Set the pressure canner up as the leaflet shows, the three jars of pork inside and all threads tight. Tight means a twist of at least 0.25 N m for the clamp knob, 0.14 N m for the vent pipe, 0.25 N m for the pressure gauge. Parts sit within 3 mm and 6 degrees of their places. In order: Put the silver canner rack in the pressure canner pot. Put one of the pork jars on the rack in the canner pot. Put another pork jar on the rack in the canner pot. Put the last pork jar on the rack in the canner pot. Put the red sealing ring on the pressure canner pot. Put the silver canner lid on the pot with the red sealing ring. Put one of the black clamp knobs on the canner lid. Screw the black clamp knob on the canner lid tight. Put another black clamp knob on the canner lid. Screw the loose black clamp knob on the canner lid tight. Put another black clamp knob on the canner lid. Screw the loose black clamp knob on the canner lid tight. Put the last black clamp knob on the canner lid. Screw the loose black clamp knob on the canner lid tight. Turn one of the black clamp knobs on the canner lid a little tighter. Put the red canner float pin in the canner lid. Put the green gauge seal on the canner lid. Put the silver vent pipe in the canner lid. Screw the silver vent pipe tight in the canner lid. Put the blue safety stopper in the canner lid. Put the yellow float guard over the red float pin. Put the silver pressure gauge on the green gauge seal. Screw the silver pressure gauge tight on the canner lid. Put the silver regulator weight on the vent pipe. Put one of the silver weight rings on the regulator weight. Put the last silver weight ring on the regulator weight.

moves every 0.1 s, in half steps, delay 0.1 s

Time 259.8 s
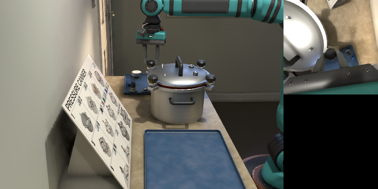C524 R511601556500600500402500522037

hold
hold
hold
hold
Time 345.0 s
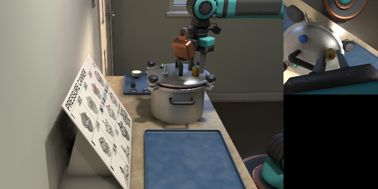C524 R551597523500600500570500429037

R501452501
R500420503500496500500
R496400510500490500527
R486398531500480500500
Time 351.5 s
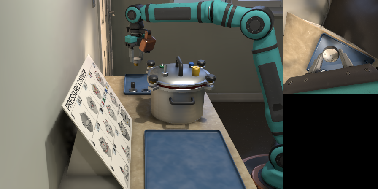C524 R495621629500600500575500566051

R509486478
R517474454
R526456422
R532444397
R537434383
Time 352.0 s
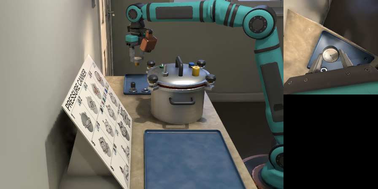C524 R497618623500600500575500566051

R542430374
R544428371
R547426371
R547426371
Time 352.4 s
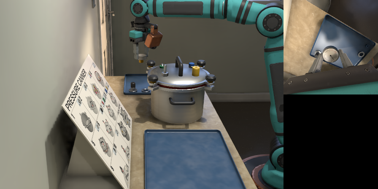C524 R503608604500600500575500566051

R547426371
R546426370
R544426371
R546426370
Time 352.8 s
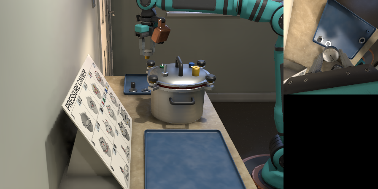C524 R510598585500600500575500566051

R546426370
R546426370
R544430371
R543440373
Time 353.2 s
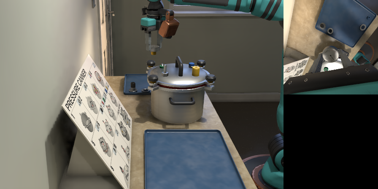C524 R516587566500600501575500566051

R539458380
R531492399
R522524424
R513546452
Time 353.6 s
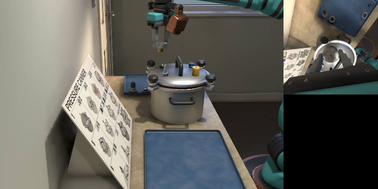C524 R521582549500600501575500566051

R507550477
R504536490
hold
hold
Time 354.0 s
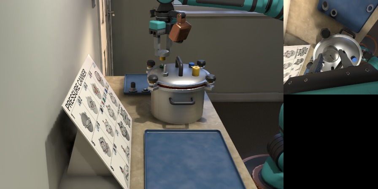C524 R522589545500600500575500566051

R503500500
hold
hold
hold
hold
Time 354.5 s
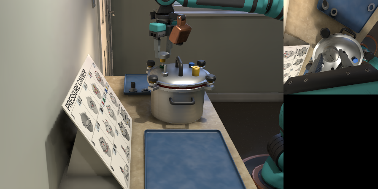C524 R522590545500600500575500566051

R501498501
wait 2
R501506501
R501514501
R501518501
R501516501
R503510500
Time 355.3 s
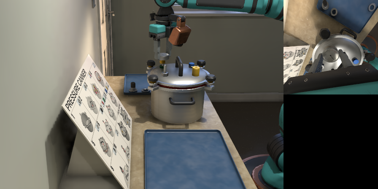C524 R522592545500600500575500566051

R503504500500506500500
R503502500500544500500
R503502500500588500500
R502502501500624500500
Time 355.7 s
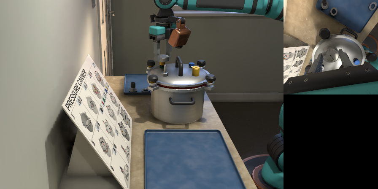C524 R522592545500600500580500559051

R502500501500644500500
R502500501500652500500
R502500500500654500500
R502500502500656500500
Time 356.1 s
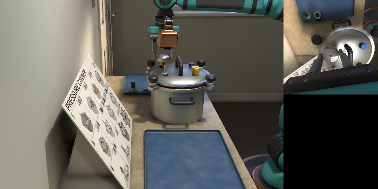C524 R522592545500600500600500492051

R502500502500656500500
R501500502500656500500
R501500502500656500500
R501500501500656500500
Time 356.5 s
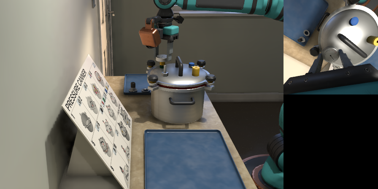C524 R522593545500600500564500423051

R502500501500656500500
R503500503500656500500
R504500503500656500500
R504500502500656500500
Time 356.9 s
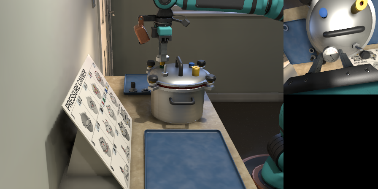C524 R522593545500600500489500401051

R504500501500656500500
R505500502500656500500
R506500501500656500500
R504500501500656500500
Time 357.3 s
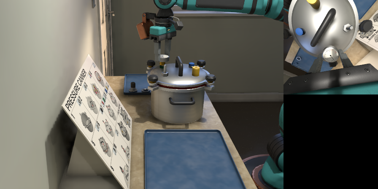C524 R522593545500600500421500438051

R504500500500656500500
R504498500500656500500
R504498501500656500500
R504498500500656500500
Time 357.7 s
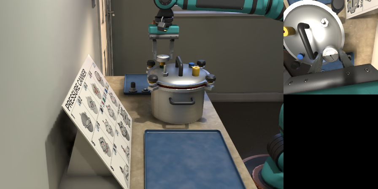C524 R522593545500600500401500514051

R504498499500656500500
R504498500500654500500
R504498499500646500500
R504498498500610500500
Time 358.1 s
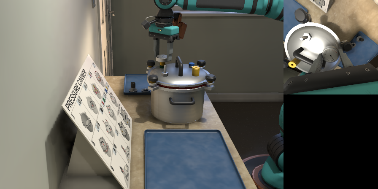C524 R522593545500600500441500581051

hold
R504498500500530500500
hold
hold
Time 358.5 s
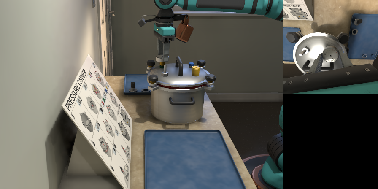C524 R522593545500600500475500597051

hold
hold
R504498501500500500514
R504498501500500500510
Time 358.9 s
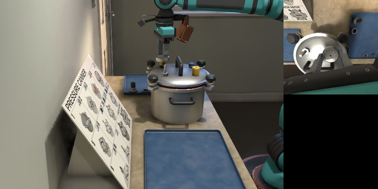C524 R522593545500600500476500597054

hold
hold
R500498498500492500500
R502498499500454500500
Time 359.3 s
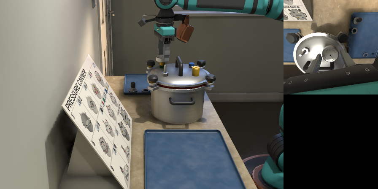C524 R522593545500600500476500597061

R502498500500408500500
R502498501500370500500
R502498501500352500500
R503498499500344500500
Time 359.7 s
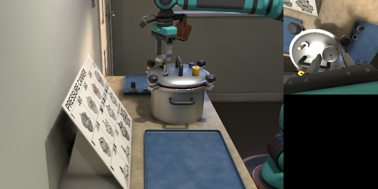C524 R522593545500600500437500578061

R503498500500342500500
R502498499501342502500
R502498499501342502500
R502498500500342502500
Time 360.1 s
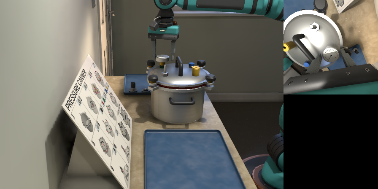C524 R522593545500600500400500508061

R502496500500340500500
R502496500500340500500
R503498499500340500500
R501498498500342500500
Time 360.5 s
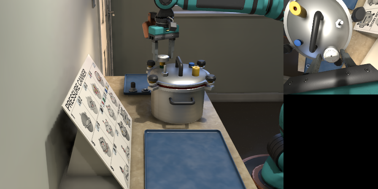C524 R522593545500600500426500432061

R501498499500342500500
R502498499500342500500
R502498499500340500500
R502498500500340500500
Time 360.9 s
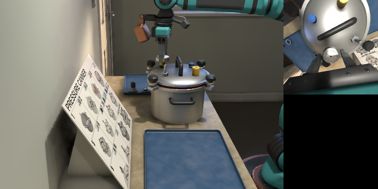C524 R522593545500600500499500400061

R502498500500340500500
R502498501500342500500
R502498501500342500500
R502498501498342499500
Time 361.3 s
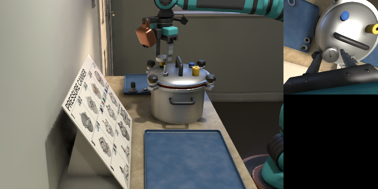C524 R522593545500600501573501432061

R500498500499342498500
R500498500499342498500
R500498500500340500500
R502498500500340500500
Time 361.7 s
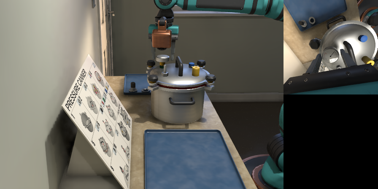C524 R522593545500600500600500507061

R502498500500340500500
R503498499500342500500
R503498499500350500500
R503498500500386500500
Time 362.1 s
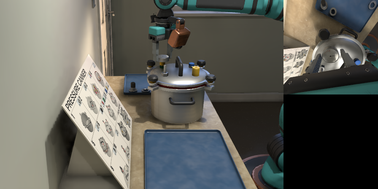C524 R522593545500600500563500578061

hold
R502498499
hold
hold
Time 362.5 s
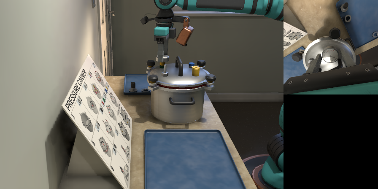C524 R522593545500600500528500596061

hold
R502498499500500500460
R502498499500500500460
R502498499500500500460
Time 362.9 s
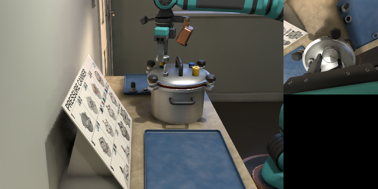C524 R522593545500600500528500596051

R502498499500500500490
R502498499500508500490
R502498499500546500490
R502498499500590500500
R502498499500628500500
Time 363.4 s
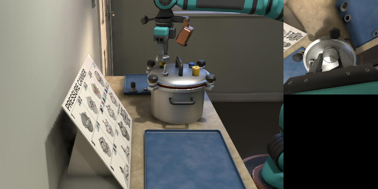C524 R522593545500600500543500590051

R502498499500648500500
R503498500500654500500
R503498500500658500500
R503498499500658500500
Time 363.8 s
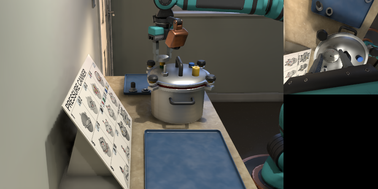C524 R522593545500600500594500535051

R502496501500660500500
R502496500500660500500
R502496502500660500500
R502496501500658500500
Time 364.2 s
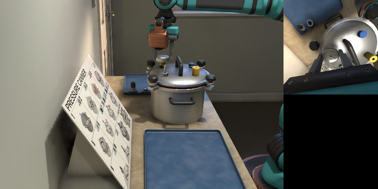C524 R522593545500600500589500454051

R503496501500658500500
R503496500500658500500
R503496500500660500500
R503496499500660500500
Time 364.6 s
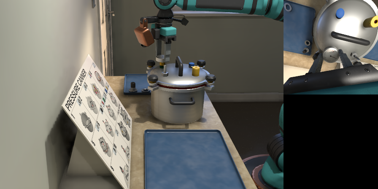C524 R522593545500600500528500404051

R502496501500660500500
R502496500500658500500
R502496500500658500500
R503496501500658500500
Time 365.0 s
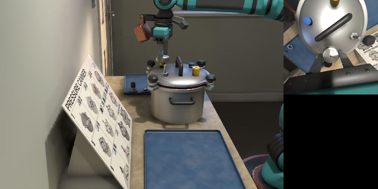C524 R522593545500600500448500414051

R503496501500660500500
R503494500500660500500
R502494501500660500500
R502494501500660500500
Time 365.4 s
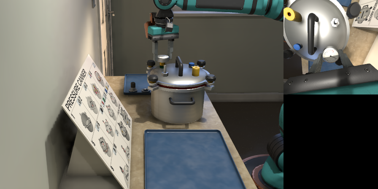C524 R522593545500600500402500480051

R502494500500658500500
R502494500500658500500
R502494500500658500500
R502494499500660500500
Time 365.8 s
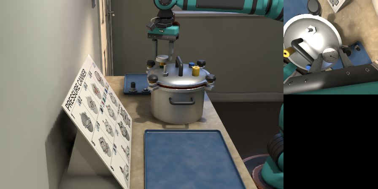C524 R522593545500600500418500558051

R503494500500652500500
R501494501500614500500
R502494501500568500500
hold
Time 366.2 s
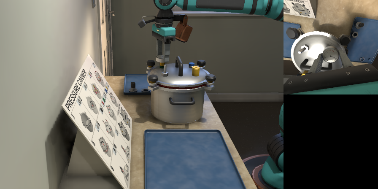C524 R522593545500600500471500596051

hold
hold
hold
R502494500500500500514
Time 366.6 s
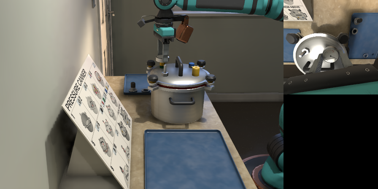C524 R522593545500600500476500597051

R502494500500500500510
hold
hold
R502498500500492500500
R502498500500454500500
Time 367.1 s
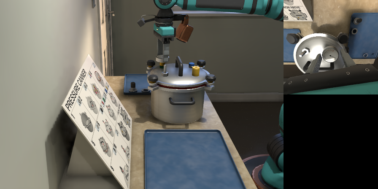C524 R522593545500600500476500597061

R502498500500410500500
R502498499500372500500
R503498499500352500500
R503498499502344501500
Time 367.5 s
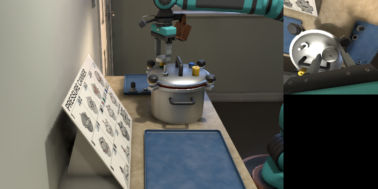C524 R522593545500600500438500578061

R503498500501342501500
R503498498501342502500
R504498498500342500500
R502498500500340500500
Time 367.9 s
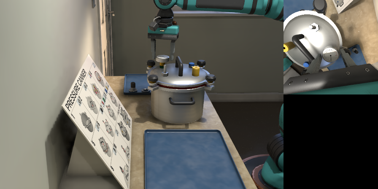C524 R522593545500600500400500508061

R502498500500340500500
R502496500500340500500
R502496501500342500500
R503496500500342500500
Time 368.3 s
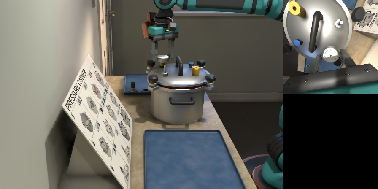C524 R522593545500600500426500432061

R503498500500342500500
R502498499500340500500
R502498499498340501500
R502498500498340500500
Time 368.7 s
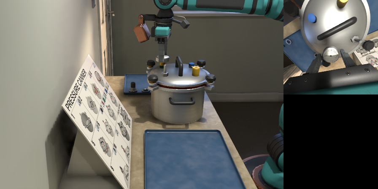C524 R522593545500600501499501400061

R502498500500342500500
R502498501500342500500
R503498499500342500500
R503498500500342500500
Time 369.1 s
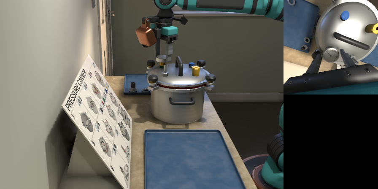C524 R522593545500600500573500431061

R503498500500340500500
R502498499500340500500
R502498500500340500500
R502498500500342500500
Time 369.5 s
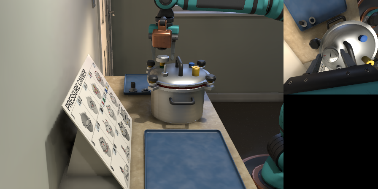C524 R522593545499600500600500507061

R502498500500342498500
R502498501501342498500
R503498499501348498500
R501498499500386500500
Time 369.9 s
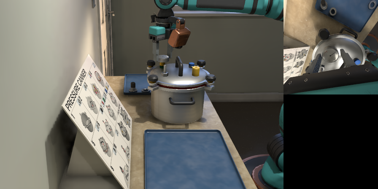C524 R522593545500600500563500578061

hold
R502498499500470500500
hold
hold
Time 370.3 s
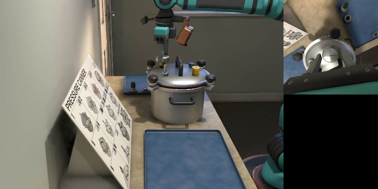C524 R522593545500600500528500596061

hold
hold
R502498501500500500460
R502498501500500500460
R502498501500500500460
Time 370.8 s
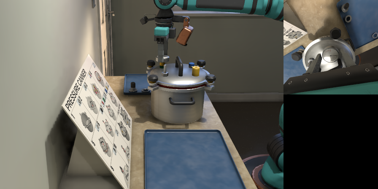C524 R522593545500600500528500596051

R502498499500500500490
R502498499500524500490
R502496499500568500490
R502496501500612500500
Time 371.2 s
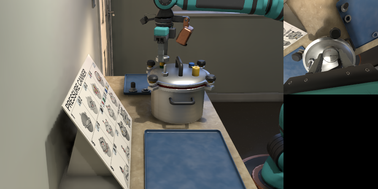C524 R522593545500600500537500593050

R503496501500640500500
R503496501500652500500
R503496500500656500500
R503496500500658500500
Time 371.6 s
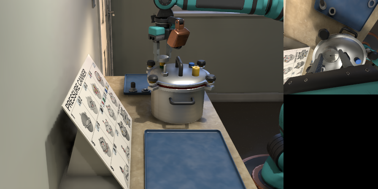C524 R522593545500600500590500544050

R502496501500660500500
R502496500500660500500
R502496500500660500500
R502496500500658500500
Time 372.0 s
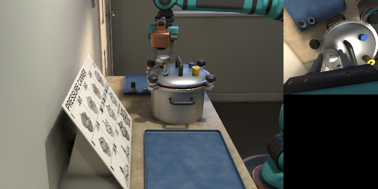C524 R522593545500600500593500464050

R503496501500658500500
R503496501500658500500
R501496501500660500500
R502496501500660500500
